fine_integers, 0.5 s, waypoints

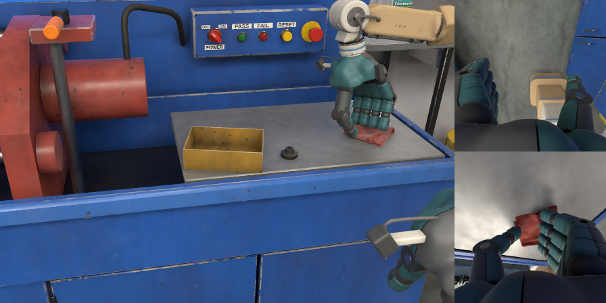R 433 -420 32, -21 11 -97, -88 -45 14, 38, tips 0 -33 180, 43 31 183, 14 31 183, -14 31 183, -43 31 183. L 659 242 87, 0 0 -100, 0 -100 0, 156, tips 0 97 180, 43 -93 183, 14 -93 183, -14 -93 183, -43 -93 183. Camera 968 536 495, -18 -87 -46, -98 20 1
43288,-41999,3247,26313,-16428,-3663,3837,0,-3326,17975,4273,3091,18347,1424,3091,18347,-1424,3091,18347,-4273,3091,18347,65947,24193,8694,-31386,1,31,15640,0,9661,18023,4273,-9339,18343,1424,-9339,18343,-1424,-9339,18343,-4273,-9339,18343

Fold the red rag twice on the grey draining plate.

43342,-41967,3102,26296,-16427,-3689,4183,0,-3661,18132,4273,3102,18341,1424,3102,18341,-1424,3102,18341,-4273,3102,18341,65954,24176,8722,-31383,4,36,15640,0,9661,18023,4273,-9339,18343,1424,-9339,18343,-1424,-9339,18343,-4273,-9339,18343
